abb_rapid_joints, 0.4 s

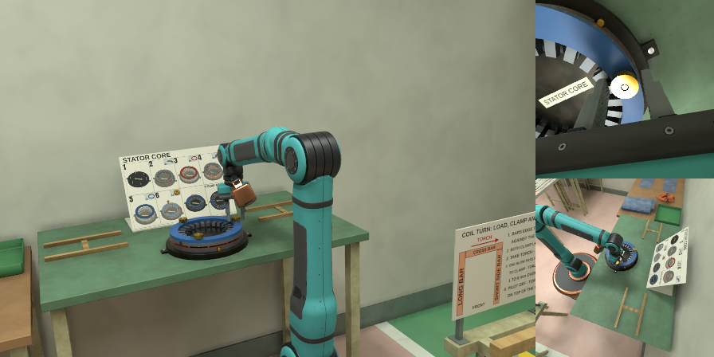R joints 8 -9 112 0 77 -165, 558 -67 79, 0 0 -100, -38 -92 0, 39. Base. Camera -961 764 641, 82 -52 -24, -55 -84 -5
MoveAbsJ [7.7,-8.7,111.7,0.1,76.9,-165.3], vmax, fine, tool0;
g_MoveTo 39.0;
Set_base [0.0,0.0,0.0];

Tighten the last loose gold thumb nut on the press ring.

MoveAbsJ [7.7,-8.7,111.8,0.1,76.9,-170.8], vmax, fine, tool0;
g_MoveTo 0.0;
Set_base [-0.2,-0.1,0.0];
